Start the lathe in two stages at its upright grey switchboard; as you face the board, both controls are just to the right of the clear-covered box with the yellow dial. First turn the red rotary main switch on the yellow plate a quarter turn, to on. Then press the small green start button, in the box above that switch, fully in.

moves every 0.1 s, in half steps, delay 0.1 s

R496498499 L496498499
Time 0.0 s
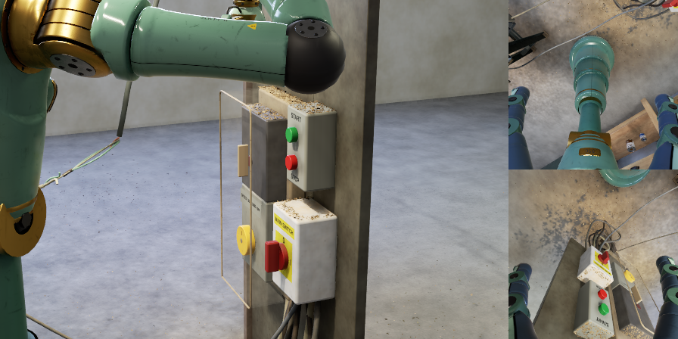C518 R498558551500600500408500540083t500451596i500549597e515542497 L442542600499600500592500460083t500550596i500451597e379509601

R496504499 L496504499e503512503
R497516497e501518502 L496516499e505532505
R497530497e501534504 L496530499e506554508
R496542499e501546504 L497544497e506566510
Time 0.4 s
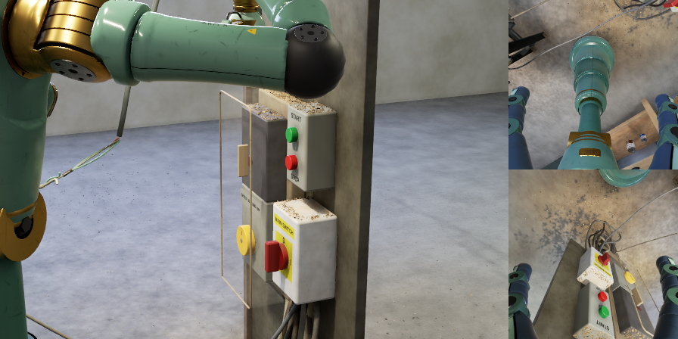C518 R497562551500600500408500540083t500450596i500549597e515545496 L442546600499600500592500460083t500550596i500451597e380515602

R496552499e501546498 L496554499e506568510
R496550499e501544498 L496550499e504564507
R497544497e501546502 L497544497e505558505
R497542497e501546502 L497544497e505556505
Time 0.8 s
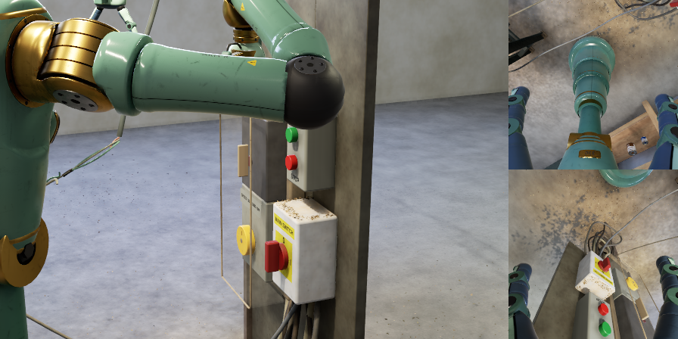C518 R497573551499600500408499540083t500450596i500549597e515555496 L442557600499600500592500460083t500550596i500451597e380529604

R499540498e501544504 L496540499e505554505
R498538499e501542504 L496538499e505552505
R496534499e501540504 L496534499e505548503
R497524497e501540511 L496522499e508544502
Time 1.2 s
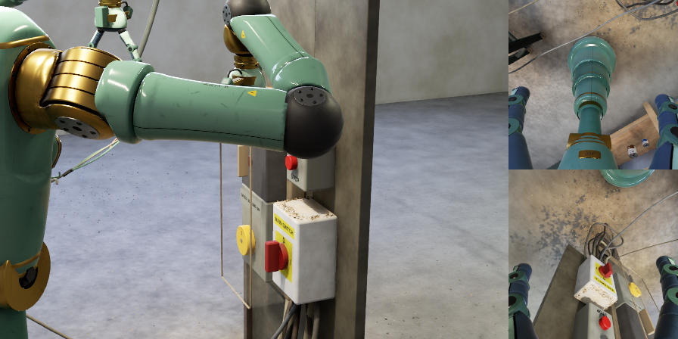C518 R498581551499600500408499540083t500450596i500549597e516563496 L442566600499600500592500460083t500550596i500451597e381540605

R497510497 L497510497
L497500497
hold
hold
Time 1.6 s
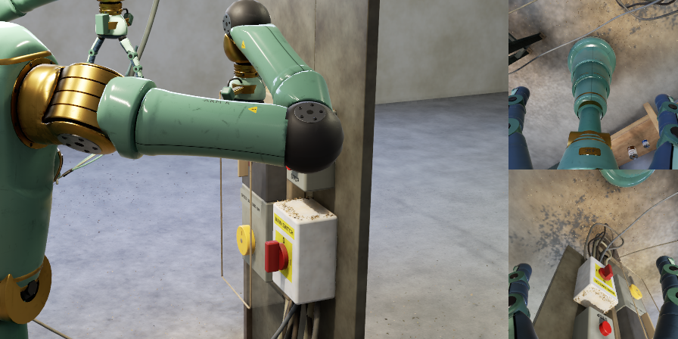C518 R498583551500600500408500540083t500450596i500549597e516566496 L442567600499600500592500460083t500550596i500451597e382543605

hold
R499526502502496509500t500504500i500494500
R502556507504492522500t500512500i500488500
R505582512510488534500 L497500497
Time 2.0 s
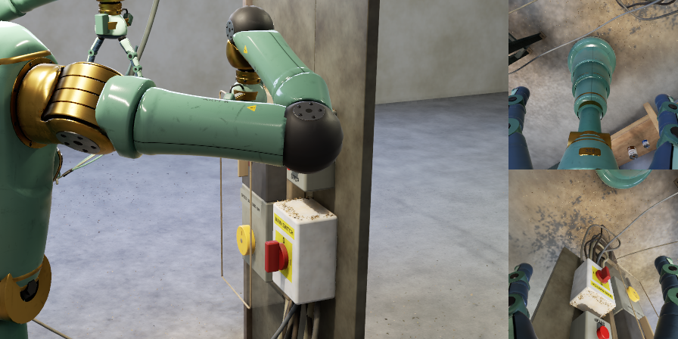C518 R498589552492600501407492537078t500455597i500543597e515565493 L442567600499600500592500460083t500550596i500451597e382543605

R504602518516488540500t500510499i500490499
R503612521524494542500t500507500i500489500
R501612527533500540500t500506500i500489500
R499606533543506534500t500505500i500489500
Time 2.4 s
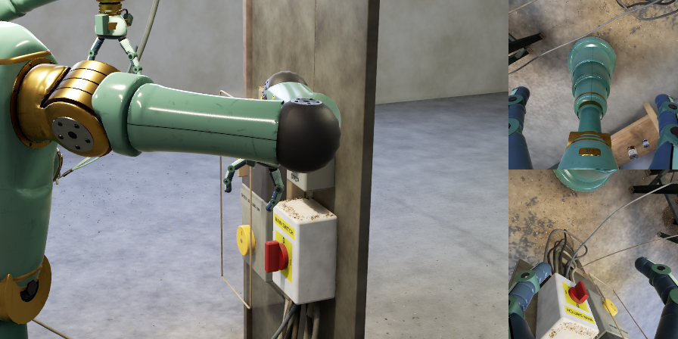C518 R499612557462591516413458528053t500466597i500530597e514564487 L442567600499600500592501460083t500550596i500451597e382543605

R497596534551514526500t500505500i500495500
R493582535557522513500t500506500i500495500
R491570535558528501500t500507500e498524499
R491556535555530490500i500485497
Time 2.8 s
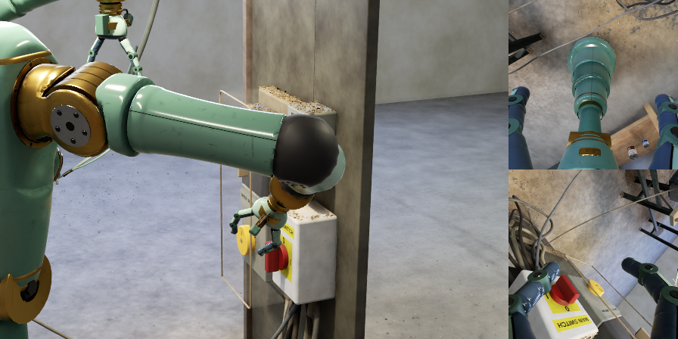C518 R497631565456571555423439518040t500473597i500524597e513569487 L442567600499600500592501460083t500550596i500451597e382543605

R491544535553532481500i500499500
R490540530548534476500
R492534529543538470500t500501500
R490526528538538467500
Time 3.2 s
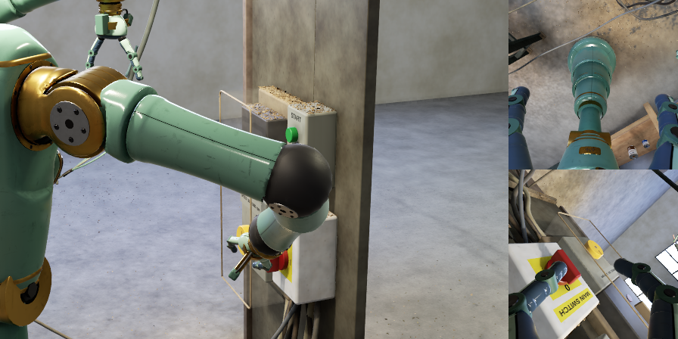C518 R496639572480554582419444517034t500476596i500521597e512577486 L442567600499600500592501460083t500550596i500451597e382543605

R487520532535540464500
R489518534531542463500
R489518532525544461500
R492516531519546460500
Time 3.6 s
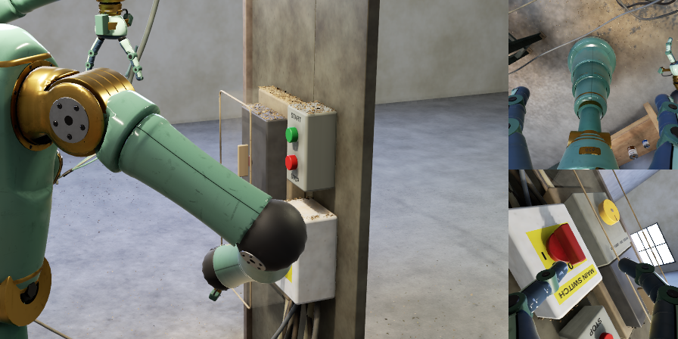C518 R495644580524529593413464534035t500477596i500523597e502599489 L442567600499600500592501460083t500550596i500451597e382543605

R492516531517546461500
R492514531512548464500
R492512531507552467500
R493514533502556469500
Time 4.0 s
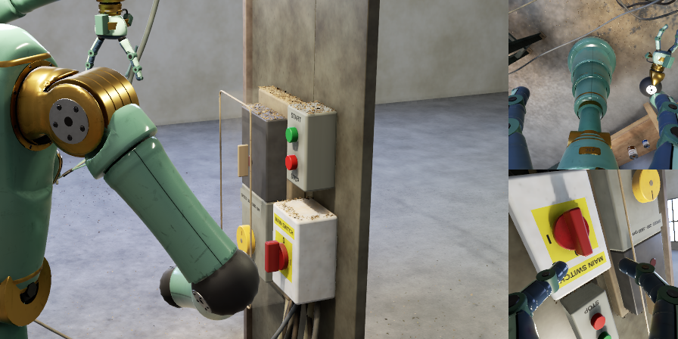C518 R494647587561510579423483562035t500477596i500523597e486617499 L442567600499600500592501460083t500550596i500451597e382543605

R496516532499556475500
R497514528495552480500
R498514524492548485500
R499512518492538492500
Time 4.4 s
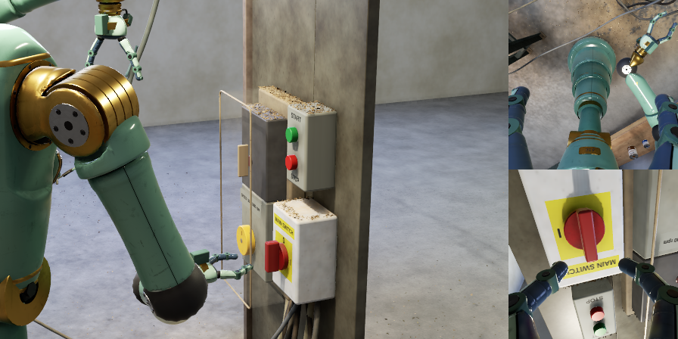C518 R494651593587500549451497587035t500477596i500523597e470625516 L442567600499600500592500460083t500550596i500451597e382543605

R499508512493528496500
hold
R500500500500504500500
hold
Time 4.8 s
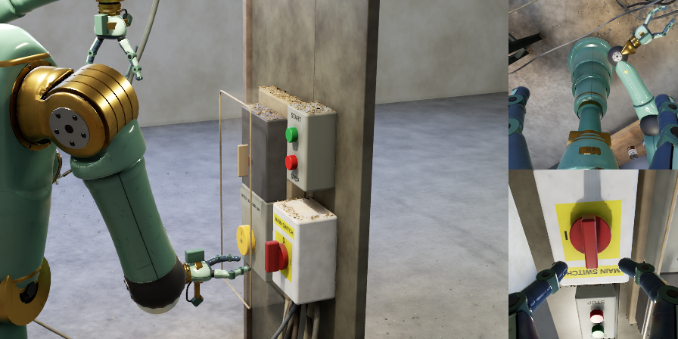C518 R495652595593500538462500593035t500477596i500523597e465625523 L442567600499600500592500460083t500550596i500451597e382543605

R501498498500500500500
R502498499
R518496503
R535494507
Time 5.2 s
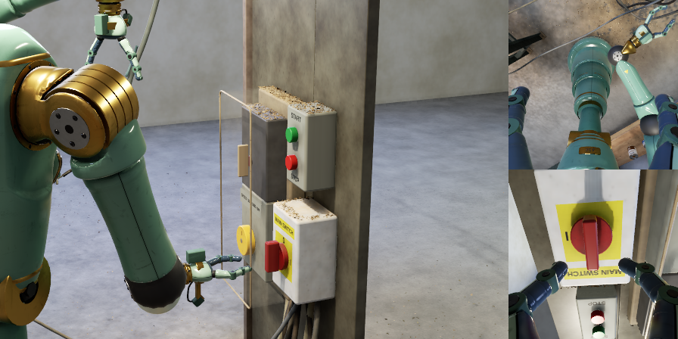C518 R496652595593500537463500593035t500477596i500523597e466625523 L442567600499600500592500460083t500550596i500451597e382543605

R548496513
R552498516
R543498516
R530498510500502500500
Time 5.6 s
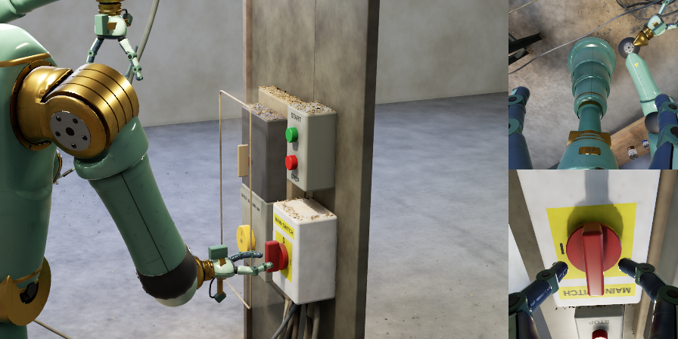C518 R507652599593499537463500593035t500477596i500523597e470622527 L442567600499600500592500460083t500550596i500451597e382543605

R514498502
hold
R499498498
hold
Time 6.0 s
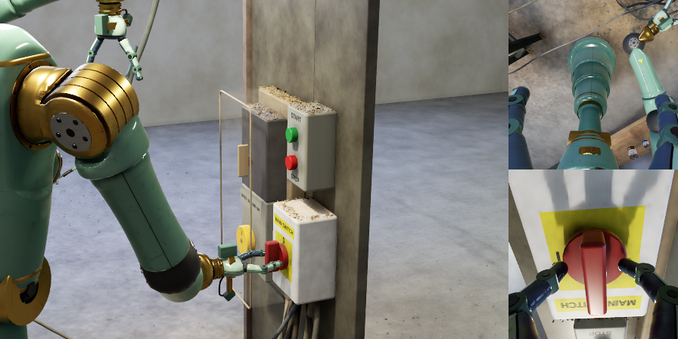C518 R509652600593500537463500593035t500477596i500523597e470622528 L442567600499600500592500460083t500550596i500451597e382543605

Rt500505500i500495500
hold
Rt500505500i500495500
Rt500505500i500495500
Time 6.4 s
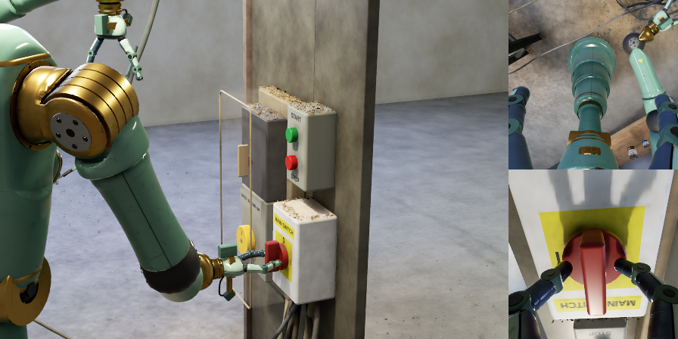C518 R509652600593500537463500593027t500481597i500519597e470622528 L442567600499600500592500460083t500550596i500451597e382543605

Rt500505500i500494500
Rt500505500i500494500
Rt500505500i500494500
Rt500505500i500494500
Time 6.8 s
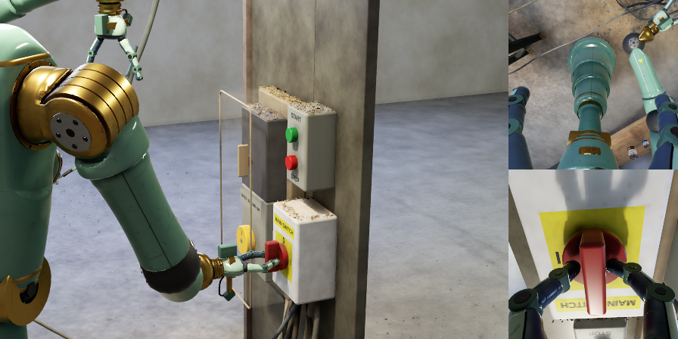C518 R509652600593500537463500593015t500487597i500513597e470622528 L442567600499600500592500460083t500550596i500451597e382543605

Rt500505500i500494500
Rt500505500i500499500
Rt500513493i500479489
Rt500525483i500465471
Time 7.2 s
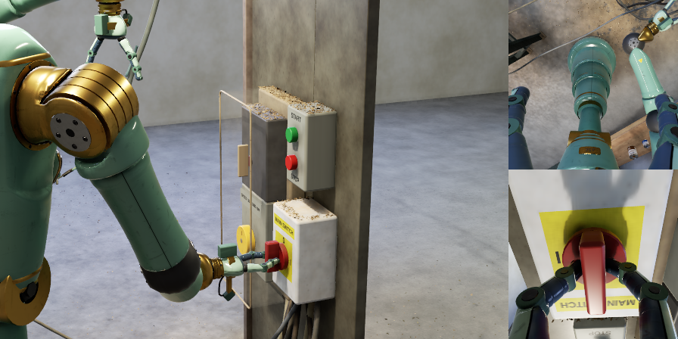C518 R508652600593500537463500593010t500490597i500511598e470622528 L442567600499600500592500460083t500550596i500451597e382543605

R501498498504500501500t500531471i500460453
R499498498521500508500t500530473i500461455
R499498498541500515500
R496498499565498526500t500529475
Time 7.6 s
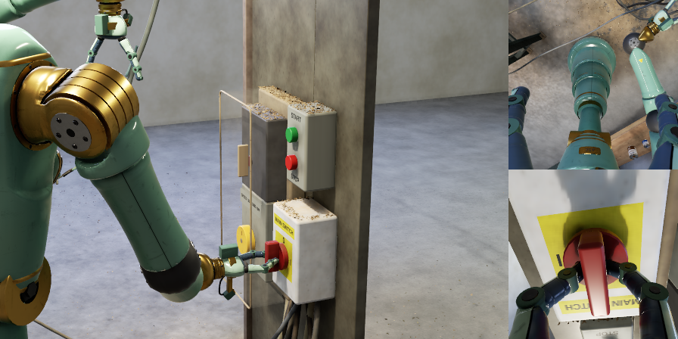C518 R509652600593499537464484592007t500492595i500510596e470622528 L442567600499600500592500460083t500550596i500451597e382543605

R496498499586498534500i500461456
R498498499595500538500
R497496497599500539500
R497496497601500540500
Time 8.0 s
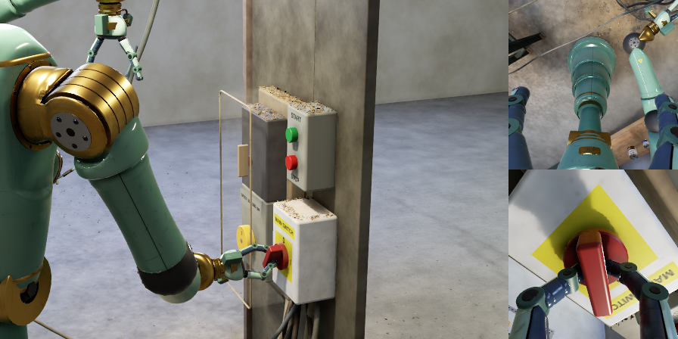C518 R509652600593500537477422558007t500492595i500510596e469623527 L442567600499600500592500460083t500550596i500451597e382543605

R499498498601502540500e498496506
R499498496597502539500
R499498496586500534500
R500498494554500521500
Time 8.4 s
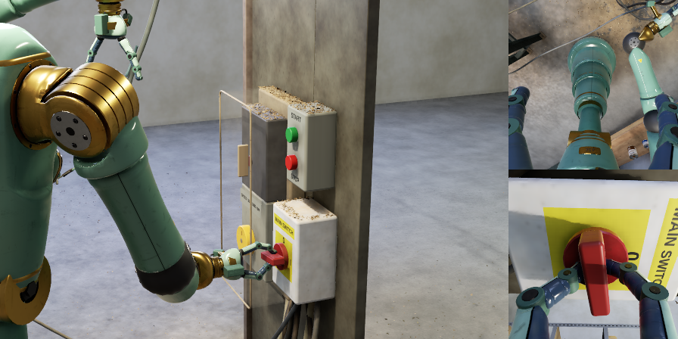C518 R509651600593500537503400493007t500492595i500510596e468622528 L442567600500600500592500460083t500550596i500451597e382543605

hold
hold
hold
R498498493493500496500t500517490i500472483
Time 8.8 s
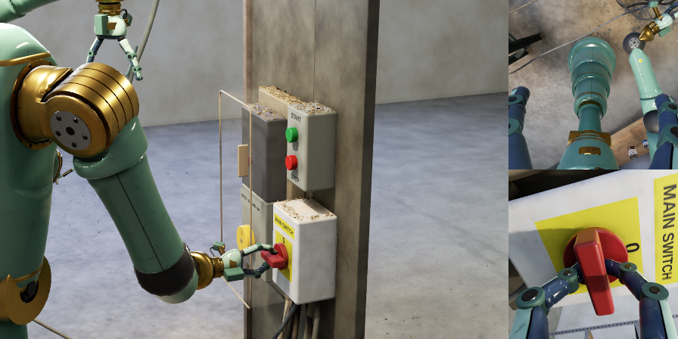C518 R509651600593500537506401484007t500492595i500510596e468623527 L442567600499600500592500460083t500550596i500451597e382543605

R496500493485500494500t500501500i500499500
R496500493479500492500t500498500i500502500
R492500492477502492500t500496500i500504500
R484498490485500494500t500490500i500509499
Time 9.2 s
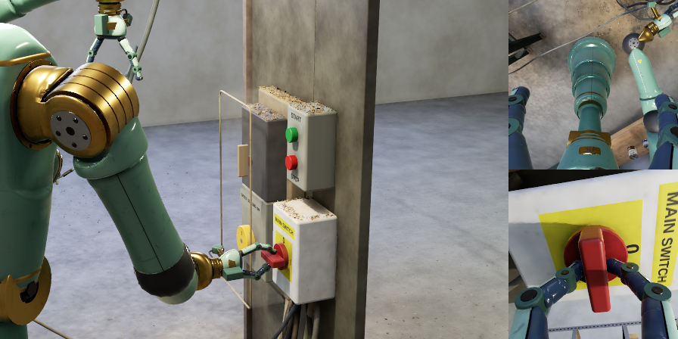C518 R508652599593500537501400497013t500490596i500514597e468623527 L442567600499600500592500460083t500550596i500451597e382543605

R474496489494500498500t500489500i500509499
R469490485t500492500i500506499
R465480484i500502500
R471454486
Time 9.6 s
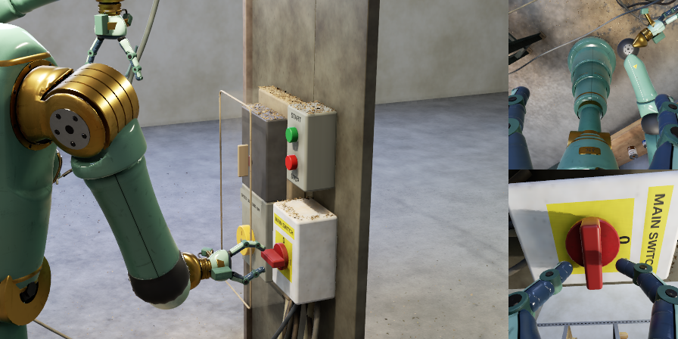C518 R502650597593500537501400500031t500479596i500521596e466625523 L442567600499600500592500460083t500550596i500451597e382543605

R480430490
R491410494
R501396498
R510390503
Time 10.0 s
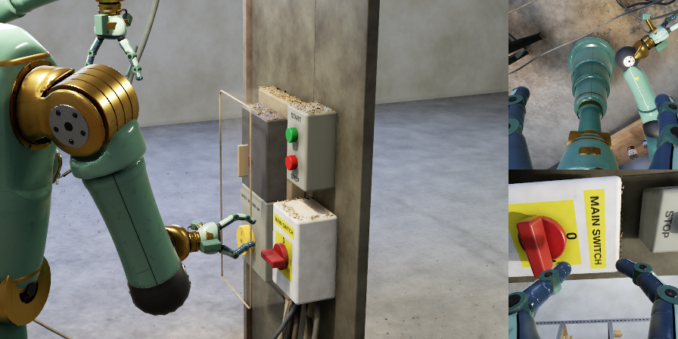C518 R499631596593501537501400500031t500479596i500521597e468625517 L442567600499600500592500460083t500550596i500451597e382543605

R513390506e525488513
R517390507
R519392507
R521404508
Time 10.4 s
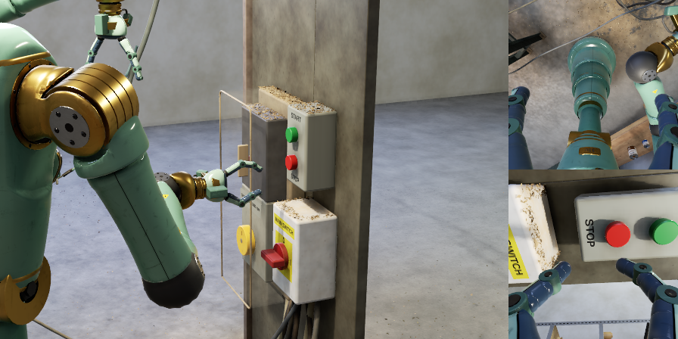C518 R503608597593501537501400500031t500479596i500521597e473623521 L442567600499600500592500460083t500550596i500451597e382543605

R524420511
R525444509
R519466505
R510484503
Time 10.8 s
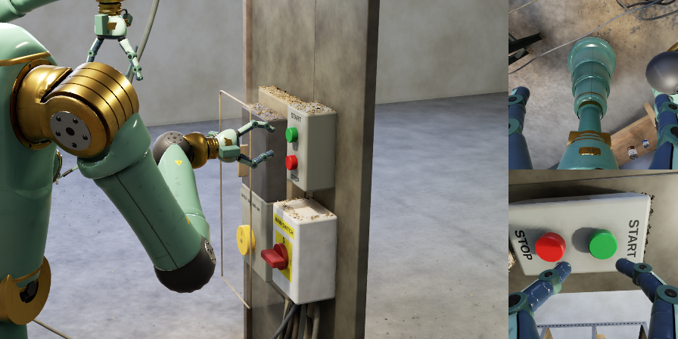C518 R508596600593500536500400500031t500479596i500521597e476620526 L442567600499600500592500460083t500550596i500451597e382543605

hold
hold
hold
hold
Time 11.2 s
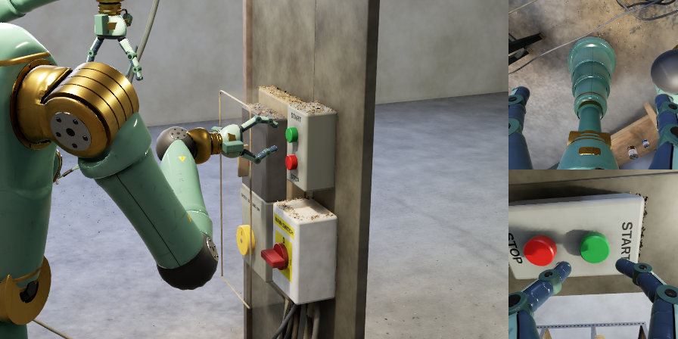C518 R509595600593500537500400500031t500479596i500521597e476620526 L442567600499600500592500460083t500550596i500451597e382543605

R499498498
R497498495
hold
hold
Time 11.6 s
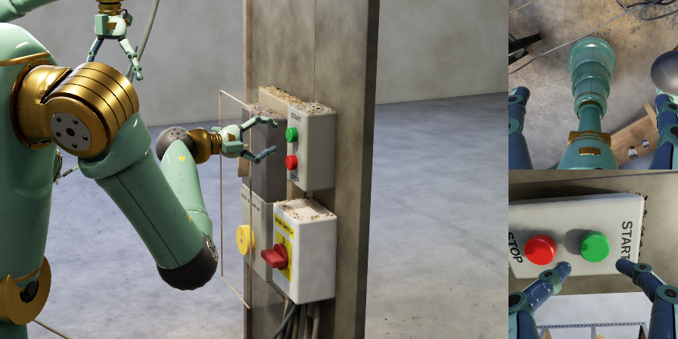C518 R508595600593500537500400500031t500479596i500521597e476620526 L442567600499600500592500460083t500550596i500451597e382543605

hold
R504498501t500511501i500488500
R508496502
R510496503t500509500i500491500
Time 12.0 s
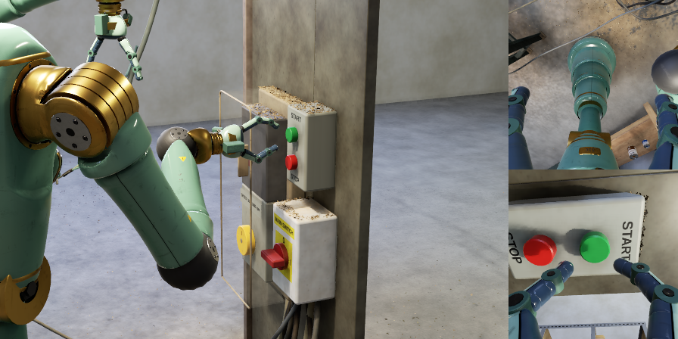C518 R510595600593500537500400500017t500486597i500514597e477619526 L442567600499600500592500460083t500550596i500451597e382543605

R512498503t500510496i500484494
R514498504t500502499i500497499
R514498504t500512494i500483491
R512498503t500497502i500504502
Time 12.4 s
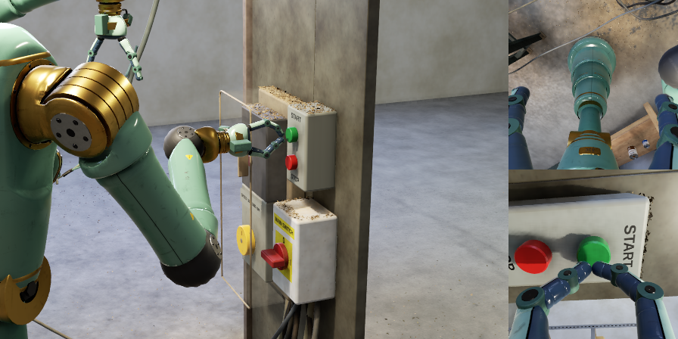C518 R512595601593500536500400500000t500493595i500504595e478619527 L442567600499600500592500460083t500550596i500451597e382543605

R512498503t500505498i500492496e514492504
R512498501t500497502i500506503
R512498501t500497502
R510498503t500496502
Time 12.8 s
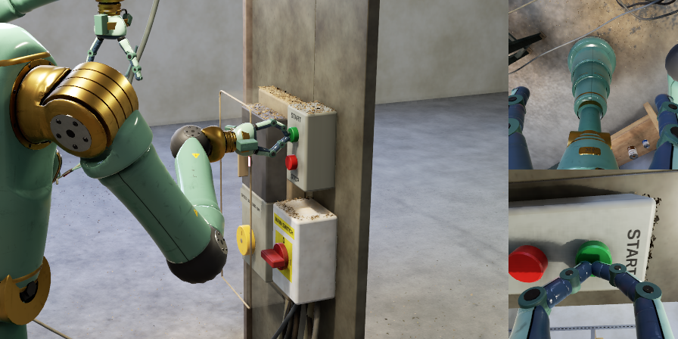C518 R515595602593500537500400500000t500494595i500505595e480617527 L442567600500600500592500460083t500550596i500451597e382543605

R510498503
Rt500495503i500505502
Rt500494503
Ri500506503
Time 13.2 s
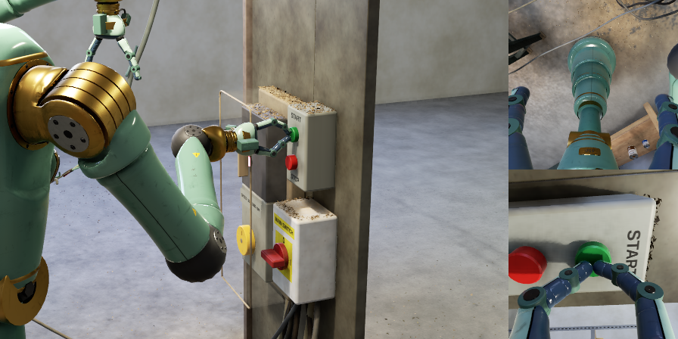C518 R515595602593500537500400500000t500494595i500505595e480617528 L441567600500600500592500460083t500550596i500451597e382543605

Rt500493503i500507503
Rt500492503
Rt500492504i500508503
R502500499t500478502i500522502
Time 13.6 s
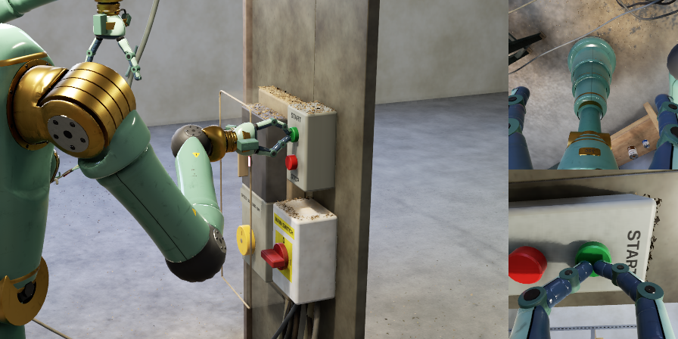C518 R515595602593500536500400500000t500494595i500505595e480617528 L441567600500600500592500460083t500550596i500451597e382543605

R489500493t500467500i500533500
R469500483t500466498i500534498
R445496473t500489499
R426496466t500505500i500501499
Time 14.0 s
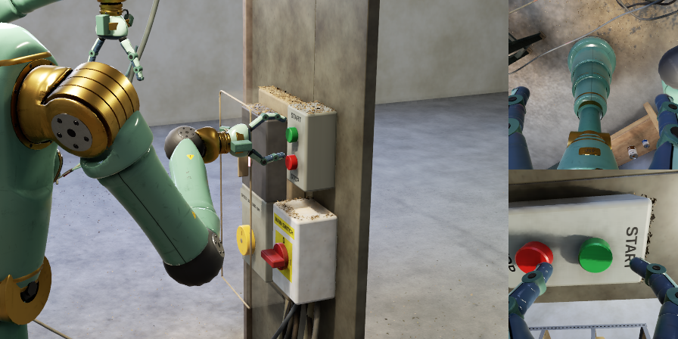C518 R509595600593501537501400500065t500461595i500538596e477619526 L442567601499600500592501460083t500550596i500451597e382543605

R416496465t500510501i500491501
R420498468t500507501i500488502
R427500472
R442500476
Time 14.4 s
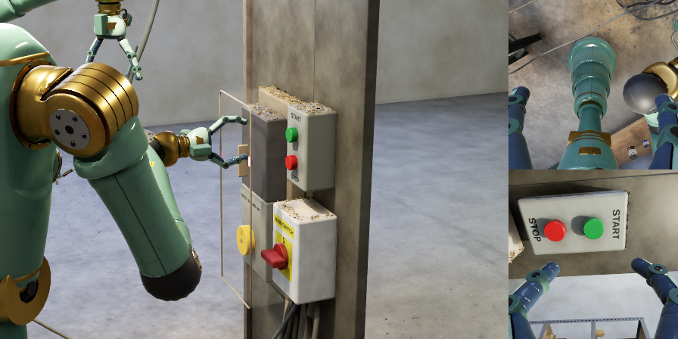C518 R492595593593500537500400500047t500471597i500529597e469623523 L442567600499600500592500460083t500550596i500451597e382543605

R461498483t500501500e488504499
R480498490
R493498496
hold
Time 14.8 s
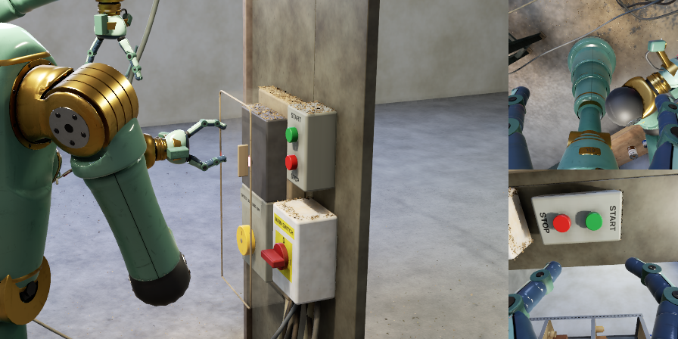C518 R487595591593500537500400500044t500472597i500527597e467624523 L442567600499600500592500460083t500550596i500451597e382543605

R499498498
hold
hold
hold
